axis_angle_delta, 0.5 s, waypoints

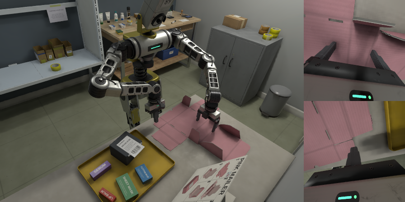R 359 -192 908, 21 -4 -98, -1 -100 3, 0. L 545 42 875, 0 0 -100, 100 -1 0, 106. Base. Camera 927 -754 1684, -58 53 -62, 65 76 4

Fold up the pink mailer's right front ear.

right position: 1.4 -1.6 -3.7; rotation: 0.00 0.11 0.99 5.0; gripper: 0.0
left position: -0.1 0.1 -0.9; rotation: 0.29 -0.13 -0.95 0.3; gripper: 10.6
base: 0.0 0.0 0.0
